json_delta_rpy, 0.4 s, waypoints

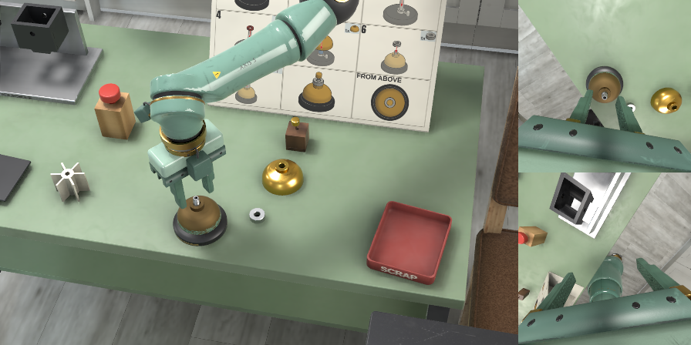R 469 -105 254, 0 0 -100, 0 -100 0, 110. L 545 437 85, 0 0 -100, -100 -8 0, 42. Base. Camera 852 1260 1114, -30 -58 -75, -85 52 -6

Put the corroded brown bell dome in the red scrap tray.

{"right": {"position": {"x": -0.1, "y": -0.1, "z": 0.1}}, "left": {"position": {"x": -0.1, "y": -0.2, "z": -19.4}, "rotation": {"roll": 0.1, "pitch": -0.1, "yaw": 0.0}}, "base": {"forward": 0.0, "left": 0.1, "turn_left": 0.0}}
